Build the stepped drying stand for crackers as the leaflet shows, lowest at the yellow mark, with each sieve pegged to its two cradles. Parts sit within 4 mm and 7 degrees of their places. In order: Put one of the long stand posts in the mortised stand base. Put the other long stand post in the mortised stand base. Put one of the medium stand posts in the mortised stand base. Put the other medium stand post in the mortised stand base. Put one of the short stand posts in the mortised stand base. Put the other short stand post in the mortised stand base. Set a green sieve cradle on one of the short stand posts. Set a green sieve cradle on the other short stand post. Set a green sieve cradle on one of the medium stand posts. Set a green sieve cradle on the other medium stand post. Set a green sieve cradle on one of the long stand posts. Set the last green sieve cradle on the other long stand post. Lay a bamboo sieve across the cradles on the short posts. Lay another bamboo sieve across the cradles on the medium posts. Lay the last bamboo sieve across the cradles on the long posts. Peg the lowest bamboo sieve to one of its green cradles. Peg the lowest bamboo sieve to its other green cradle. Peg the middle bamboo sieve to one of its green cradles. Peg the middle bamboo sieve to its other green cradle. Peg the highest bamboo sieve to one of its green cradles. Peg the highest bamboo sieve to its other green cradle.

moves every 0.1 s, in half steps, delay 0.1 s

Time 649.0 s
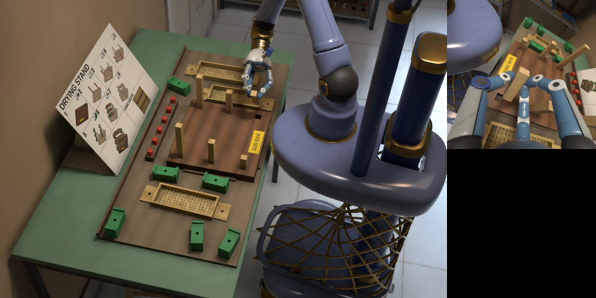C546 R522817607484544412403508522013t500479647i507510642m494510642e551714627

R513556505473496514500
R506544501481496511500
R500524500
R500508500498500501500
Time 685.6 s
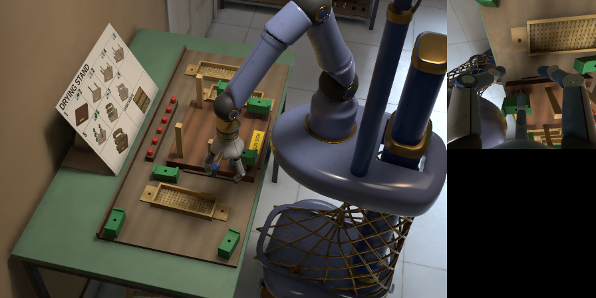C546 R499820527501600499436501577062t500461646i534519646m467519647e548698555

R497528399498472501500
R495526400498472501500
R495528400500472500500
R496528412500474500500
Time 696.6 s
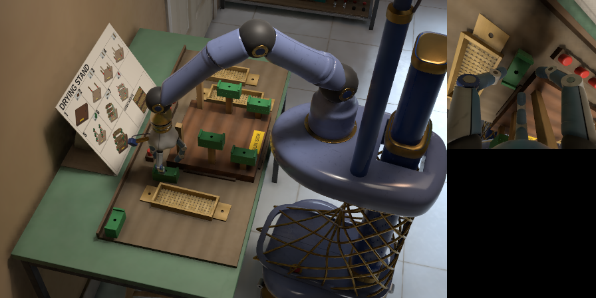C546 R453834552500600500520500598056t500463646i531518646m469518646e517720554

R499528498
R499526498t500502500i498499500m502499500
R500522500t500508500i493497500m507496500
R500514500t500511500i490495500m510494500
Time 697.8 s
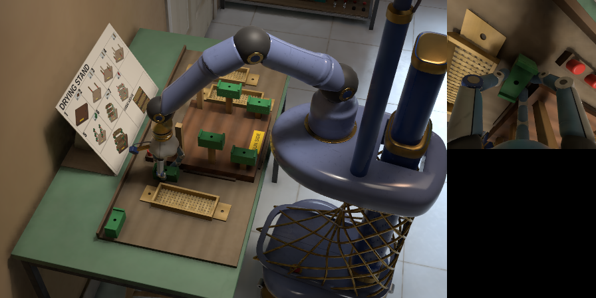C546 R453842552500600501520499598033t500469646i517514644m484514644e514725553

R500496500
R500476500
R500452500
R501428502498500501500
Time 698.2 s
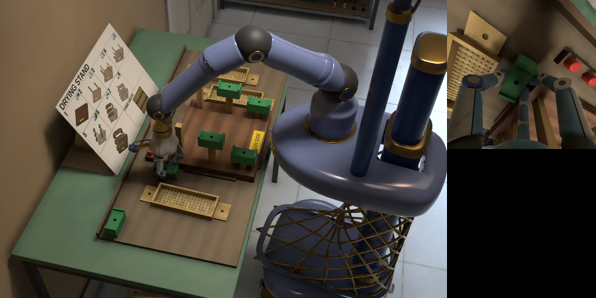C546 R453838552500600501520499598030t500469646i514514642m487514642e515723553

R501412502497500500500
R503404505497502500500
R505402507497502500500
R506400508497502500500
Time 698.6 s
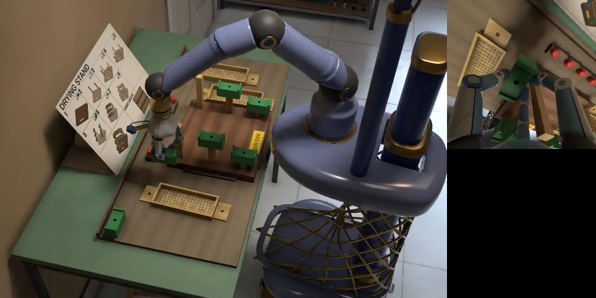C546 R453819553499600499521501598030t500469646i514514642m487514642e523715556

R508402511497502500500
R514406520i497492498m503491498
R518410529497500500500
R531424544497502500500
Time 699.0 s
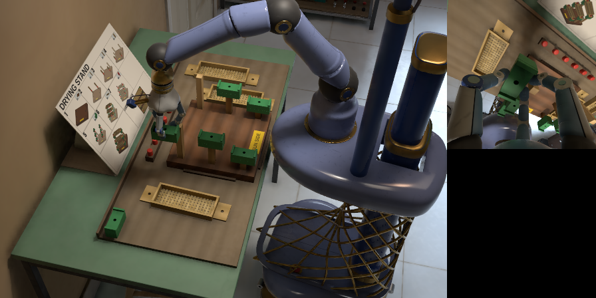C546 R455797556498600497522503598030t500469646i514514643m487514643e532706560

R541450554
R535496549499500498500
R523536535496500498500
R513548518
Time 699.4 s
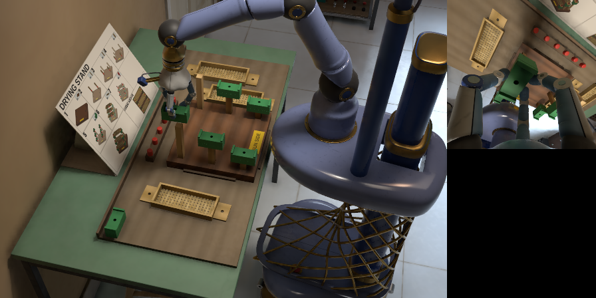C546 R463791566498600495522505597030t500469646i514514643m487514643e541700565

R505538507500502500500
R501520502
R500506500i498491498m502490497
hold
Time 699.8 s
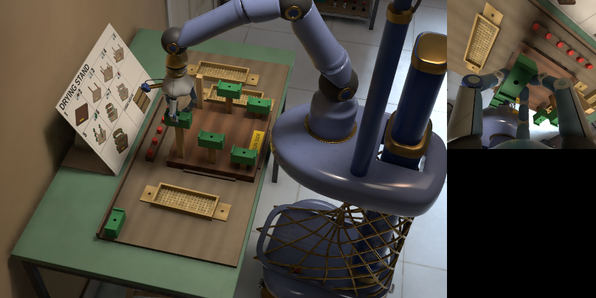C546 R464798567499600494523506597030t500469646i514514643m487514643e539701566

hold
hold
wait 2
R500502500
R501506502
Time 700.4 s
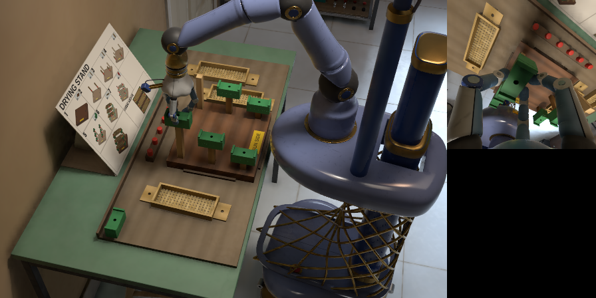C546 R464798567498600494523506597030t500469647i514513643m487513643e539701566

R501510502
R500510500
R500508500
R500508500
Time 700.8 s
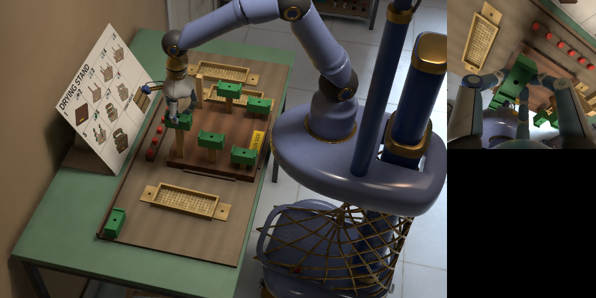C546 R464800567498600494524506597030t500469647i514513643m487513643e538701566

R500510500
R500510500
R500508500
R501508502i498490497m502490497
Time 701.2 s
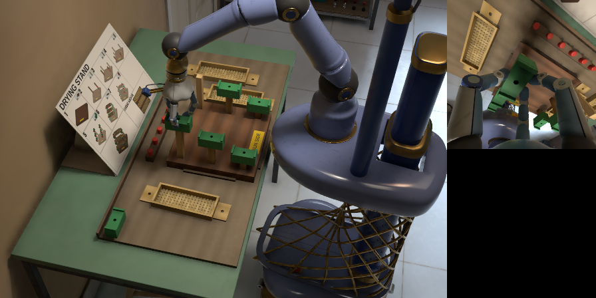C546 R464802567498600494524506597030t500469647i514513643m487513643e537702566

R501508502
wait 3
R500500500t500509498i499496499m501495499
Rt500501500i500499500m500499500
Rt500499500i501500500m499500500
R500500500t500499499i502501500m498501500
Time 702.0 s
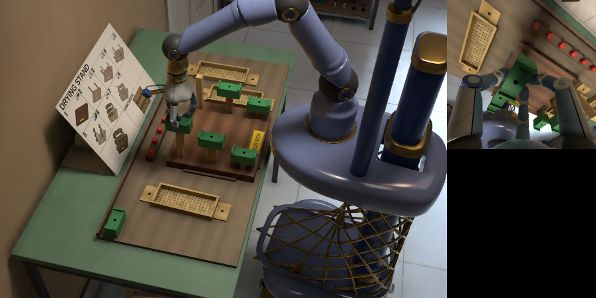C546 R464803568498600494523506597031t500467647i514513643m487513643e537702566

Rt500499499i502501500m498501500
Rt500498499i503501500m497501500
Rt500493500i513505502m486505502
Rt500493500i515505503m484505503
Rt500496500i513504503m486504503
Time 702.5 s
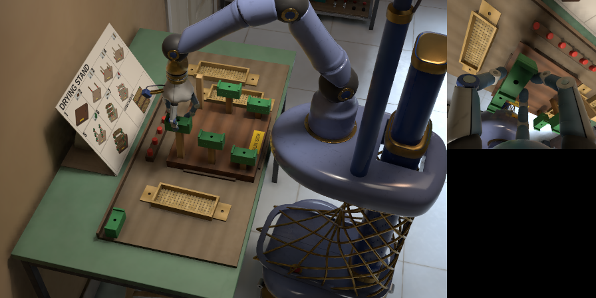C546 R464803568498600494523506597045t500462646i521516644m479516644e537702566

R500494500t500501500i508502502m492502502
R500474500m496501501
R500454500503496500500
R497440500502484503500i502500500m498500500
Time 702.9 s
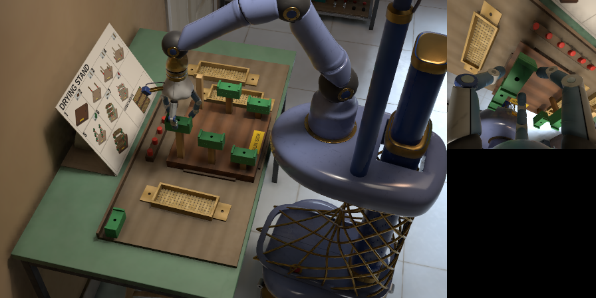C546 R464800568498600495523506597060t500461646i532519646m468519646e538701566

R495434496502472503500t500502500i500499500m501499500
R486434490502466503500i497498500m503497500
R476442483503464505500t500507499i491495498m509494498
R461466476505466504500t500502500i498499500m502498500
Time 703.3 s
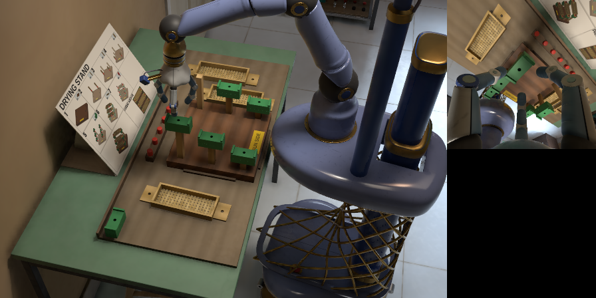C546 R461785566496600496502504600056t500463646i531518646m469518646e542699567

R451494469504466502500i502501500m498501500
R447518467502466503500t500498501i504502501
R449532470503464505500
R453540472503464505500t500499500
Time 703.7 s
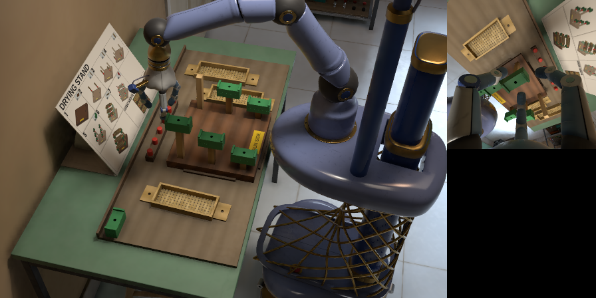C546 R451785559495600498475501597055t500464647i530518646m469517646e535703565

R455546471503466505500
R457548474503466505500
R460550475503466505500
R460550475503466505500
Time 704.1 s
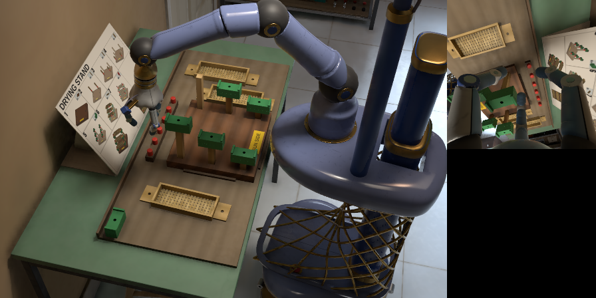C546 R441795554493600499450497587056t500464647i531518646m469518646e525711562

R459550473505464504500
R460550475506464505500
R460550475503466505500
R460548475505466504500
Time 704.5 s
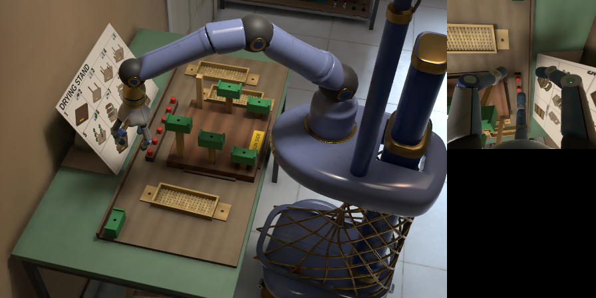C546 R432807548491600501429493570056t500464647i531518646m469518646e516720559

R460550475505466504500
R461550473505466504500
R461550476505466504500
R463552475505466504500
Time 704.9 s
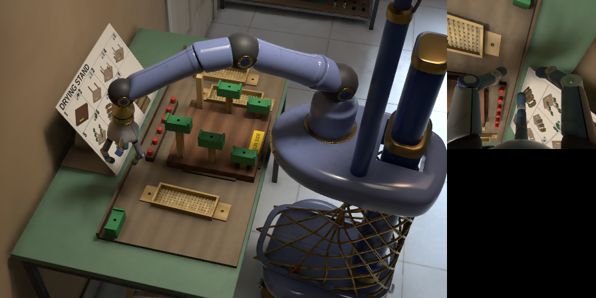C546 R423818542489599503413489548056t500464647i531518646m469518646e508732557

R466550480505468504500
R475544486505474504500
R483536490504482502500
R493520493501490502500
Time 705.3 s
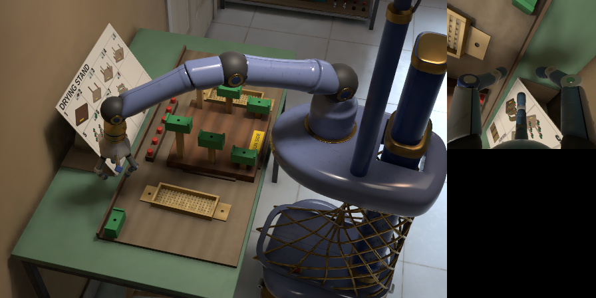C546 R416829539487599504405486527056t500464647i531518646m469518646e502745555

hold
hold
hold
hold
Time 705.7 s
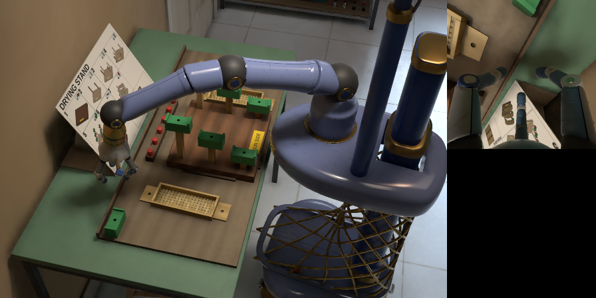C546 R416830538486599504404486525056t500464647i531518646m469518646e501748554

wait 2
B499502500
B497507500
B494515500
B490523500
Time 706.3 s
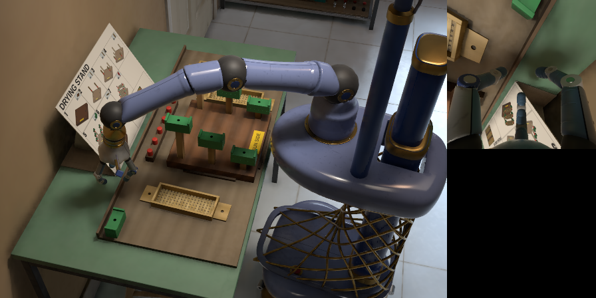C546 R416830536486599504404486525056t500464647i531518646m469518646e501748553

B488528500
B486531500
B485534500
B485534500
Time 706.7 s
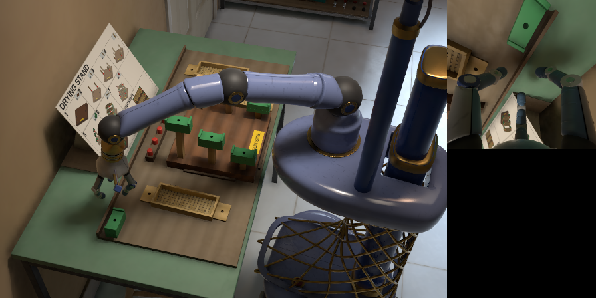C546 R417830522486599504404486525056t500464647i531518646m469518646e502748540

B486532500
B488528500
B491523500
B494515500
